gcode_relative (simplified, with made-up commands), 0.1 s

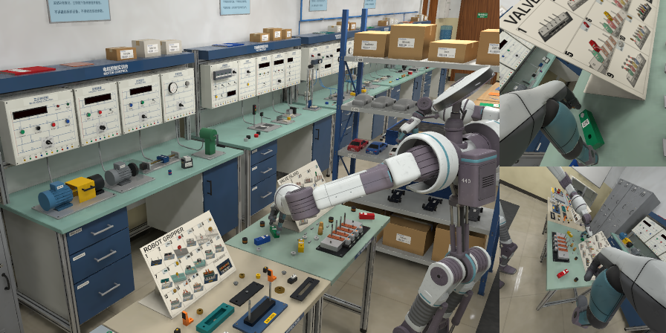R 598 -401 383, 0 0 -100, 17 99 0, 22, tips 24 29 133, 25 88 135, 9 54 92. L 716 406 45, 5 21 -98, -96 27 1, 67, tips 21 1 153, 21 -117 155, 8 -55 93. Base. Camera -1105 1653 1169, 81 -49 -34, -52 -86 0

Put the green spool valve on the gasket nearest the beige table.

T1 G91 G1 X0.0 Y0.0 Z0.0 A0.0 B0.0 C0.0 S21.9
T2 G91 G1 X0.4 Y-0.1 Z-3.5 A0.0 B0.0 C0.0 S66.8
